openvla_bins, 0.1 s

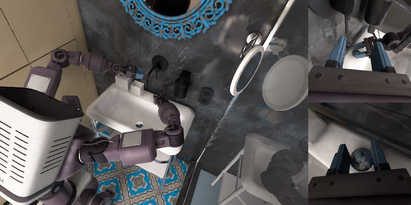R 27 -46 1356, -22 -34 91, 97 -10 20, 42. L -88 -202 1215, 96 18 21, 1 73 -69, 50. Camera 1866, 7 -69 -72

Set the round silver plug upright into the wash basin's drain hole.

128 128 128 128 128 128 115 128 128 128 128 128 128 136
